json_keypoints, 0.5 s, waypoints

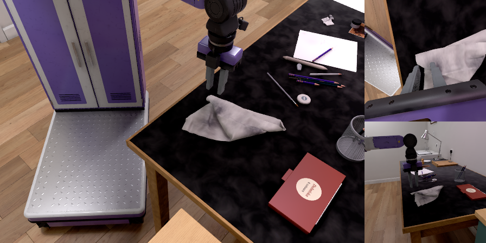R 278 516 821, 1 0 -100, 60 80 1, 26. Camera 920 382 1436, -64 4 -77, 5 100 1
{"arm": {"points": [277.2, 515.5, 941.2, 264.6, 497.5, 821.0, 292.2, 534.6, 821.4]}}

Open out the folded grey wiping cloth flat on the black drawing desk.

{"arm": {"points": [250.3, 517.9, 923.3, 238.4, 512.3, 801.8, 282.0, 527.3, 805.6]}}
